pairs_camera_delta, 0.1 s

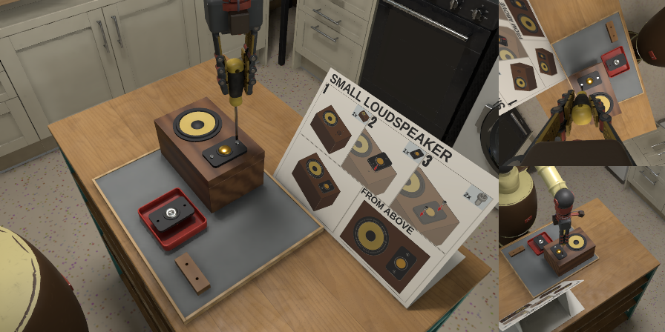R -26 -163 821, 0 67 74, -97 19 -17, 31. Camera 803, 0 -67 -74

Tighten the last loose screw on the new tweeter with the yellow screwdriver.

position x=+3 y=+0 z=+0 rotation rx=-0.1 ry=-20.1 rz=-22.0 grip=-9
